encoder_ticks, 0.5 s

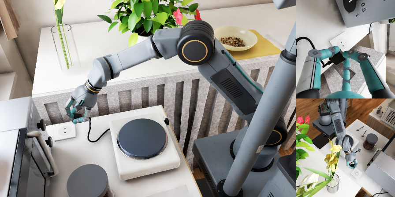R joints -63 39 83 27 31 -8, 325 655 99, 3 62 -79, 80 46 39, 19, tips 0 -26 145, 0 0 142, -20 15 145. Torso joints 330. Camera -365 535 767, 71 -19 -67, -26 -97 0
1335,2493,2989,2354,2403,1953,19,0,-26,145,0,0,142,-20,15,145,330

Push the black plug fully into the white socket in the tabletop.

1313,2531,2952,2211,2354,2199,4,0,-11,139,-8,-4,137,-5,-2,135,330
